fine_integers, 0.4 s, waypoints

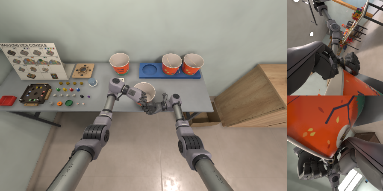R 498 7 943, -18 70 69, -7 69 -72, 0, tips 15 42 109, 21 49 109, 5 44 64, -12 42 57, -28 40 52. L 522 -13 948, 3 -71 -70, 64 55 -53, 0, tips 15 -41 109, 21 -49 110, 5 -44 67, -12 -41 59, -27 -39 53. Base. Head 0 62. Camera 224 0 1596, 47 0 -88, 0 -100 0
49842,744,94271,-7985,-1398,1379,0,1463,4169,10874,2105,4941,10947,500,4442,6412,-1166,4188,5697,-2760,3957,5220,52226,-1267,94810,8995,25044,-10327,0,1484,-4139,10908,2102,-4919,10977,500,-4389,6660,-1157,-4128,5865,-2738,-3864,5344,0,0,0,15,10831

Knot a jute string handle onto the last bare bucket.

50081,453,93404,-9432,-684,3193,0,1602,4669,10644,2109,4493,10696,500,4443,6403,-1155,4192,5689,-2719,3889,5287,52257,-1276,94600,8991,25044,-10322,0,1617,-4610,10675,2102,-4447,10662,500,-4389,6703,-1143,-4137,5944,-2715,-3871,5337,-2,4,2,18,10832
